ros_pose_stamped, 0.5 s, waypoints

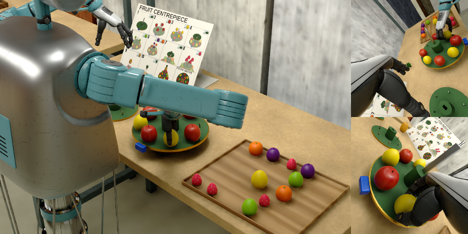R 372 -123 941, 0 0 -100, 77 64 0, 42, tips 15 15 124, 22 72 125, 4 73 125. L 459 240 1142, 0 0 -100, -53 85 0, 96, tips 15 12 123, 21 -106 124, 4 -106 125. Base. Camera -697 -1176 1897, 62 60 -51, 69 -73 -2
right_pose: {position: {x: 0.3721, y: -0.1225, z: 0.9414}, orientation: {x: 0.424, y: 0.906, z: 0.001, w: 0.001}}
right_gripper: {position: 0.0421}
right_thumb: {thumb_x: 0.0152, thumb_y: 0.0154, thumb_z: 0.1243}
right_index: {index_x: 0.0216, index_y: 0.0720, index_z: 0.1253}
right_middle: {middle_x: 0.0040, middle_y: 0.0730, middle_z: 0.1253}
left_pose: {position: {x: 0.4587, y: 0.2403, z: 1.1422}, orientation: {x: -0.278, y: 0.961, z: -0.001, w: 0.002}}
left_gripper: {position: 0.0960}
left_thumb: {thumb_x: 0.0151, thumb_y: 0.0119, thumb_z: 0.1231}
left_index: {index_x: 0.0212, index_y: -0.1056, index_z: 0.1242}
left_middle: {middle_x: 0.0041, middle_y: -0.1062, middle_z: 0.1253}
base: {forward: 0.0000, left: 0.0000, turn_left: 0.000}

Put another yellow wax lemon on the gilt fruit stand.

right_pose: {position: {x: 0.3723, y: -0.1228, z: 0.9409}, orientation: {x: 0.424, y: 0.906, z: 0.001, w: 0.001}}
right_gripper: {position: 0.0546}
right_thumb: {thumb_x: 0.0153, thumb_y: 0.0082, thumb_z: 0.1245}
right_index: {index_x: 0.0212, index_y: 0.0812, index_z: 0.1254}
right_middle: {middle_x: 0.0040, middle_y: 0.0820, middle_z: 0.1255}
left_pose: {position: {x: 0.4587, y: 0.2400, z: 1.1421}, orientation: {x: -0.278, y: 0.961, z: -0.001, w: 0.002}}
base: {forward: 0.0002, left: -0.0004, turn_left: 0.000}
